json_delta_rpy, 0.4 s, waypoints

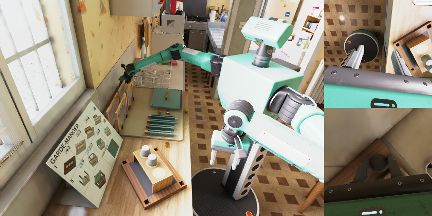R 525 -869 44, 25 -52 -82, -89 -45 2, 41. L 484 300 298, 0 -1 -100, 77 -64 0, 63. Base. Camera 896 623 837, -37 -74 -56, -90 43 4

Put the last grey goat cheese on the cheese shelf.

{"right": {"position": {"x": 0.0, "y": -0.6, "z": 47.6}, "rotation": {"roll": -0.1, "pitch": -0.5, "yaw": -0.5}, "grip": 0.32}, "left": {"position": {"x": 0.0, "y": 0.1, "z": 0.0}}}
